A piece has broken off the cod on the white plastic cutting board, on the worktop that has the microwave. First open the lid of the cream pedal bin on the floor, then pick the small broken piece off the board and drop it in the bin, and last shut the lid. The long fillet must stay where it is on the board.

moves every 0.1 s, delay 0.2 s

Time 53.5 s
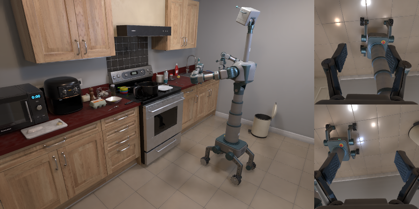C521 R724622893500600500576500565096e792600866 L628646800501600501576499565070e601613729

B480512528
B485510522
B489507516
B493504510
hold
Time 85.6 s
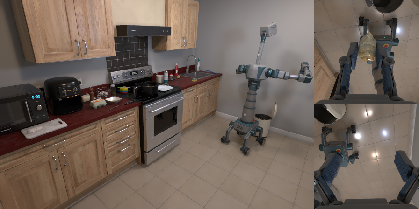C521 R993655868500600500557500418096e959632803 L904683966500600500557500418032e840648999

R498520500e503522503 L499520500e503525501
R499518500e503520502 L499519500e503524501
R499518500e503520502 L498518500e502524501
R498516500e503519502 L498517500e503522502
R498517500e503520502 L499518500e503523502
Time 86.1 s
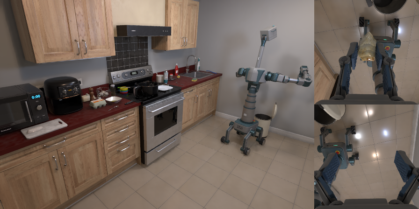C521 R993666869499600500557500418096e960641803 L904694966499600500557501418032e841659999

R499519500e503521502 L499519500e503525502
R499519500499500500500e504521502 L499519500499500500500e503525502
R499519500e504521502 L499519500e503525502
R498518500e504522502 L498519500e504525502
R498518500e504522502 L499519500e505525502
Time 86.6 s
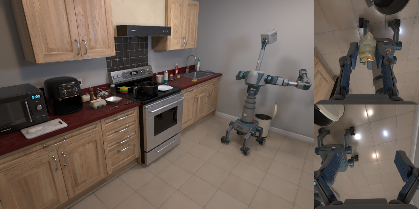C521 R993677869499600499557500418096e961652802 L904705966499600499557500418032e843672999

R499518500e504522501 L499519500e505525502
R499521500e504522501 L499521500e505527502
R499521500e504523501 L499521500e505528502
R498520501e504523501 L499520500e505528502
R498519500e504522501 L498519500e505527502
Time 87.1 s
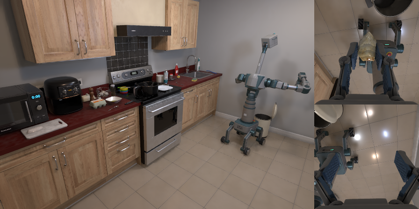C521 R993689868499600499557500418096e963664802 L904717966499600499557500418032e845686999

R498518500e504522501 L498519500e505526502
R498517500e504521501 L499519500e506525502
R499517500e504521501 L499518500e506526502
R499516500e504521501 L499516500e506525502
R498514500e504520502 L499514500e507523502
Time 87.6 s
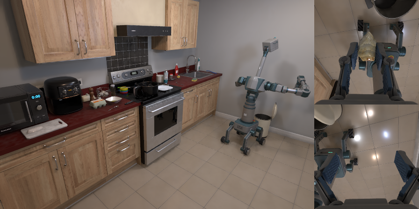C521 R993700869499600499557500418096e965675801 L904728966499600499557500418032e847700999

R498510500e505519502 L499511500e508521503
R499507500501500499500e504514502 L499508500501500500500e507515503
R499503500e502509502 L499504500501500499500e504508502
L499499500
hold
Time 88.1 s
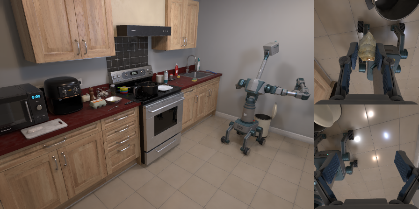C521 R993706869500600500557500418096e966685801 L904734966499600500557501418032e850711999

hold
hold
hold
L501504498
L504509497e501499500
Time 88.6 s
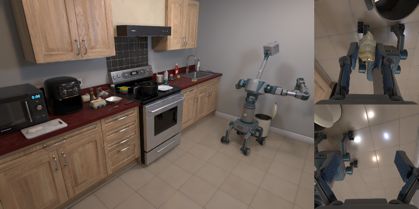C521 R993706868500600500557500418096e966685801 L904734966499600500557500418032e851712999

L507514495499498499500e501495502
L509517495499496498500e502494502
R498498500 L512522494499496498500e503495501
L514526493499496498500e505495500
L514528492498496498500e506503497
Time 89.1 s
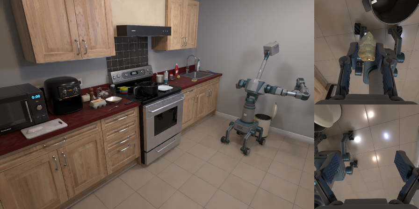C521 R993706868500600500557500418096e966685801 L908742964501600499560499420032e851710999

L513528491498495498500e506512493
L512528491498495498500
L512528492499496498500
L512530492499496498500
L512531493499496498500
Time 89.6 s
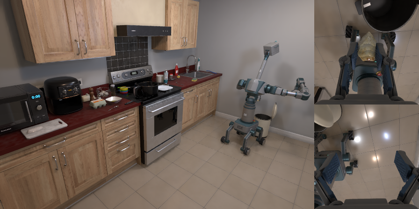C521 R993706868500600500557500418096e966685801 L916758959503600497567496426032e854713999

L512532493499496498500
L512532493498495497500
L511532493498495497500
L510532494499495498500
L510531494499496498500
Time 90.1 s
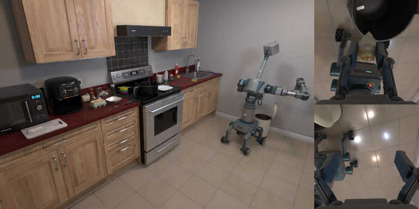C521 R993706868500600500557500418096e966685801 L924777955506600495573492432032e856724999

L510531494499496497500
L510531494499495497500
L509532495499495498500
L508532495498496498500
L508532494498496498500
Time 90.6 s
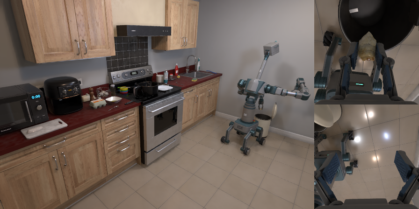C521 R993706868500600500557500418096e966685801 L930795952510599494578489439032e858733999

L509533494499495498500
L508533494499495498500
L507534495499495497500
L506534495499495497500e504512483
L503533496499496498500
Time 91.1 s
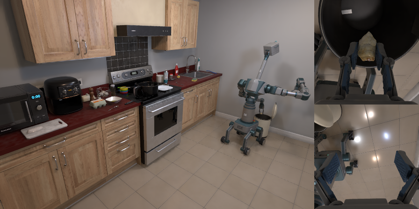C521 R993706868500600500557500418096e966685801 L934812949512599492582486445032e859739992

L502532497499496498500
L502529498498495498500
L503524499499495498500
L503516499
L502510499
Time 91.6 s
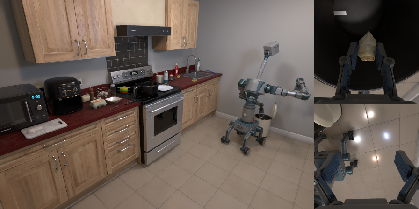C521 R993706868500600500557500418096e966685801 L937830948516598491586482453032e860745983

hold
L500500500
hold
hold
L499498500
hold
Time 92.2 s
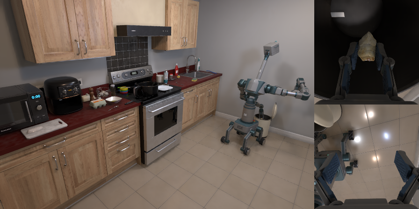C521 R993706868500600500557500418096e966685801 L938835947517598492587481454032e861747979

L499498500499500499533
hold
L499498500500500500500
hold
hold
hold
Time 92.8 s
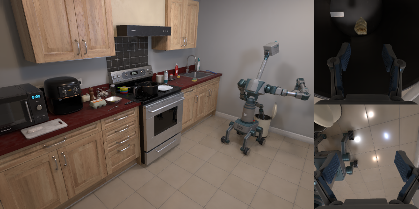C521 R993706868500600500557500418096e966685801 L938834947517598491587481454065e861747979

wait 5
L500498499
hold
hold
hold
L500481501
L500464502e499490517
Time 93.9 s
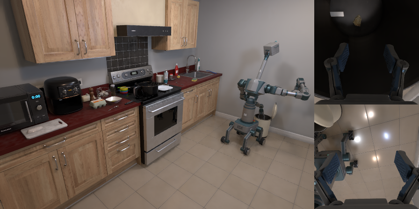C521 R993706868500600500557500418096e966685801 L938834947517598491587481454065e861747979

L500457501e500487519
L498459499e500489515
L499458500e501489514
L499456501500500500494e502488514
L500455500e504487512
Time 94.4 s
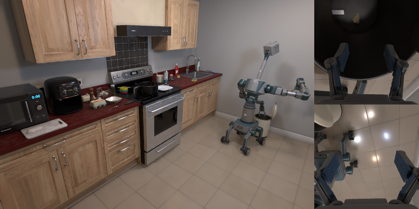C521 R993706868500600500557500418096e966685801 L938818947517598491587481454065e859743987

L502455499500500501490e507487509
L504456499e510487508
L506457499500500501493e512486507
L506458499
L505458498500500500493
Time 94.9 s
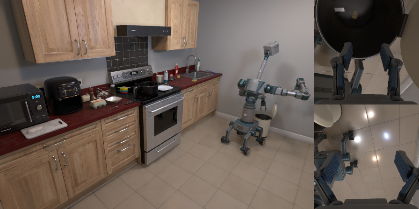C521 R993706868500600500557500418096e966685801 L939793947517598491587481454049e862734995

L504458497
L505457496499500500493
L509456495e520482501
L512456494500501501493
L514459493
